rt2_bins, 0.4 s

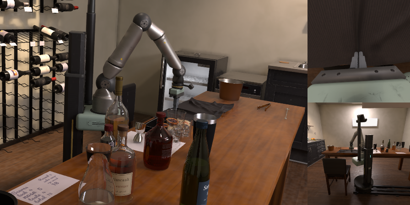R 450 75 777, 0 0 -100, -52 -85 0, 2. Base. Camera 69 -2072 1331, 11 97 -24, 99 -10 8

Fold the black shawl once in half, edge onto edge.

0 118 131 136 128 128 128 255 128 128 128
